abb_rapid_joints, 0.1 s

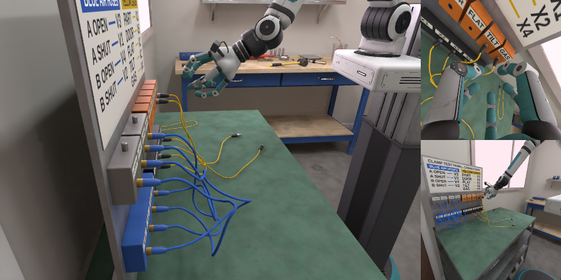R joints -26 30 115 53 -28 58, 694 203 312, 83 -2 -56, -4 -100 -2, 50, tips 0 -33 146, 32 -10 146, 20 27 147, -19 27 146, -31 -10 147. Torso joints 850. Base. Camera 638 1001 520, 1 -90 -45, -100 -1 1
MoveAbsJ [-25.8,29.8,115.4,52.8,-28.4,58.4], vmax, fine, tool0;
g_MoveTo 50.1;
Set_thumb [0.0,-32.9,146.4];
Set_index [31.6,-10.2,146.2];
Set_middle [19.7,26.7,146.7];
Set_ring [-19.4,27.0,146.5];
Set_little [-31.1,-10.3,146.5];
Set_torso [849.5];
Set_base [0.0,0.0,0.0];

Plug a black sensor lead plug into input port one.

MoveAbsJ [-19.8,27.3,116.4,55.8,-21.1,51.7], vmax, fine, tool0;
Set_index [31.8,-10.2,146.2];
Set_middle [19.8,26.8,146.7];
Set_ring [-18.8,26.7,146.5];
Set_little [-31.0,-10.3,146.5];
Set_base [0.1,0.0,0.0];
